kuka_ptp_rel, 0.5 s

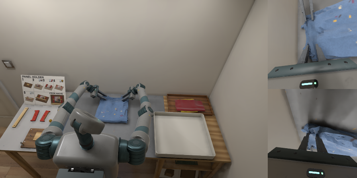R joints 64 12 -47 32 -94 71 -90, 830 -90 41, 13 65 -75, -99 -1 -17, 30. L joints 64 13 -50 34 -92 70 -89, 829 93 41, 13 -64 -75, -99 0 -17, 30. Torso joints 741. Base. Camera -351 -239 1349, 71 3 -70, 5 -100 2

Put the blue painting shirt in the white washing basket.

R: PTP_REL {A1 0.44, A2 2.62, A3 -0.12, A4 4.40, A5 -0.15, A6 0.83, A7 1.85}
L: PTP_REL {A1 -0.25, A2 3.24, A3 -0.32, A4 6.82, A5 -0.61, A6 0.09, A7 4.22}
